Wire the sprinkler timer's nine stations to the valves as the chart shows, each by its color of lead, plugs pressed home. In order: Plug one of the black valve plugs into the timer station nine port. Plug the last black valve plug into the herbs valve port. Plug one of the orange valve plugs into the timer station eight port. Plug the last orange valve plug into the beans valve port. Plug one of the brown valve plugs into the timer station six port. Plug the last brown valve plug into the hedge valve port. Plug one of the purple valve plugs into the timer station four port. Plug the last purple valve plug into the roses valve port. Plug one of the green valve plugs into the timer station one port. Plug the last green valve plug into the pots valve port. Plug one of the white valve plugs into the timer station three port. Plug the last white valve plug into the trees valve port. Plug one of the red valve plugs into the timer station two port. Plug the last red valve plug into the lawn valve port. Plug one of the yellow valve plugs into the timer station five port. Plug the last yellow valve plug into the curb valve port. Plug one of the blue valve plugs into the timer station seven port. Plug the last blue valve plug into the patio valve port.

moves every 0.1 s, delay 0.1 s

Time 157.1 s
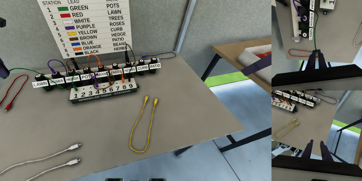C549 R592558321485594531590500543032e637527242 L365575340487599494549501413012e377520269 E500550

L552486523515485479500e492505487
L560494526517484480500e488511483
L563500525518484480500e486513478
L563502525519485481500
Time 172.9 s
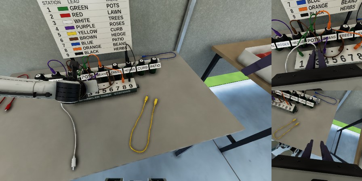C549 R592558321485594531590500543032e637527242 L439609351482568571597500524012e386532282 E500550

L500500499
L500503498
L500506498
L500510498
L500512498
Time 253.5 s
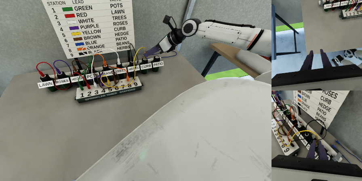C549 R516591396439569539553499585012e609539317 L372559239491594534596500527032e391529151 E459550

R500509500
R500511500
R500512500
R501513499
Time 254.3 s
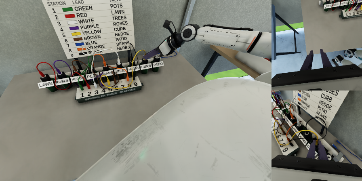C549 R515594396438567540553499585012e609539317 L372559240491594534596500527032e391529151 E459550

R501501499
R500498499
hold
hold
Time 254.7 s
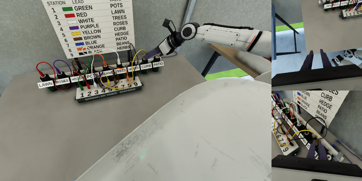C549 R516594396439569539553499585012e609539317 L372559239491594533596500527032e391529151 E459550

hold
R500498499500500500515
R500498499500500500511
hold
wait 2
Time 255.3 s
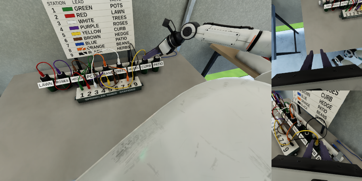C549 R516594396439569539553499585027e609539317 L372559239491594534596500527032e391529151 E459550

hold
R502499500
R504496498
R507489495500501500500
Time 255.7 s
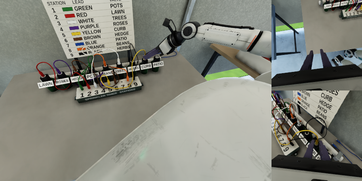C549 R516593396439569539553499585023e609539317 L372559239491594534596500527032e391529151 E459550

R512481492500503500500
R519473491500507500505
R524467491499512500500
R531467498499517499507e509513483
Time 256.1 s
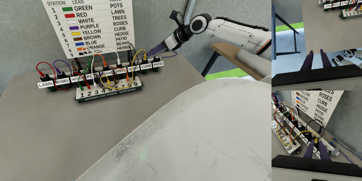C549 R523583392442569543560500580023e613542311 L372559239491594534596500527032e391529151 E459550

R538472511499522499500
R543484526499524499500
R547499538498525499500
R548511544498526499500
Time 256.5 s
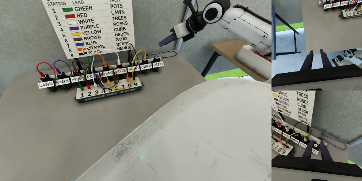C549 R540574399460570559583500556030e616546306 L372559239491594534596500527032e391529151 E459550

R547521546499526499500e494495511
R545528544499525499505
R544533542499525499500
R543537540499525499500
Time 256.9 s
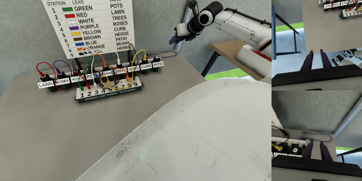C549 R560584419486573567598500521030e613542311 L372559239491594534596500527032e391529151 E459550

R540536539499524499500
R535535536499521499497
R529535532500517500500
R521534525500512500500
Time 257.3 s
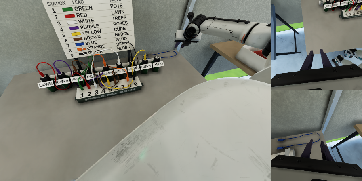C549 R575598433507574567600500490035e605536322 L372559239491594534596500527032e391529151 E459550

R511532517500506500507
R505526511
R502518506
R500509503
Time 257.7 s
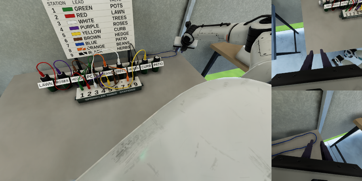C549 R582612442514574565598500479032e595535331 L372559239491594534596500527032e391529151 E459550

hold
R500501501
hold
hold
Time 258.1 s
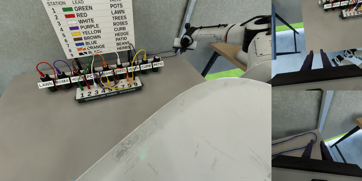C549 R582614443514574566598500479032e593535332 L372559239491594534596500527032e391529151 E459550

hold
R500503505500501499495
R501507512500501499488
R502511517500500500500
R503513518
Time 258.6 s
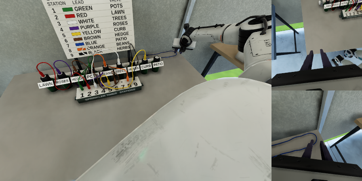C549 R582615445515574565598499478030e589536335 L372559239491594534596500527032e391529151 E459550

R502511516
R501509512
R501508508
R501506505
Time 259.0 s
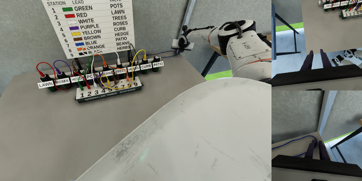C549 R583620452515574565598499479020e580541339 L372559239491594534596500527032e391529151 E459550

R500503503
R500502501
R500502501500500500480
hold
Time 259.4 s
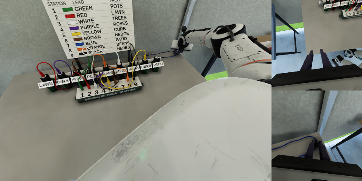C549 R583621454515574565598499479020e577543340 L372559239491594534596500527032e391529151 E459550

hold
hold
hold
hold
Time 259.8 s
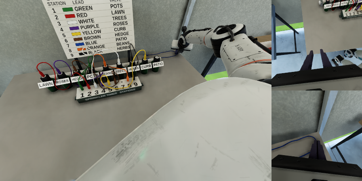C549 R583621454515574565598499479002e577543340 L372559239491594534596500527032e391529151 E459550

hold
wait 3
R500498499
R500492497
R501480494
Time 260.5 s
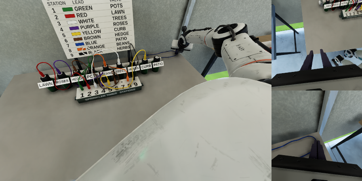C549 R583621453515574565598499479002e577543340 L372559239491594533596500527032e391529151 E459550

R501469492
R501461490
R501456489
R502452489
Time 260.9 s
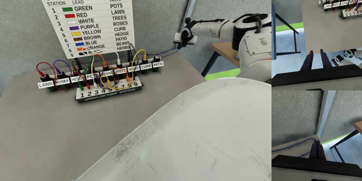C549 R583609450515574565598499479002e587536336 L372559239491594534596500527032e391529151 E459550

R502449489
R501447487
R501447485
R501449481
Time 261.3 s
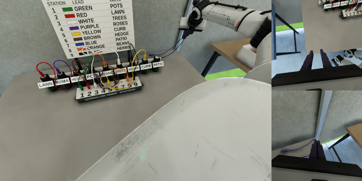C549 R584586445515574566598500479001e597532329 L372559239491594533596500527032e391529151 E459550

R500451477
R498453472
R495456467
R493462462
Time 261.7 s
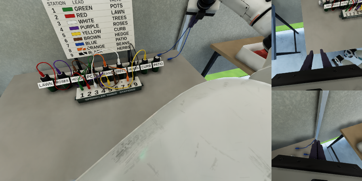C549 R583562433515574566598500479001e604533323 L372559239491594533596500527032e391529151 E459550

R492468458
R492475456e508511489
R493481458e506512491
R495488469
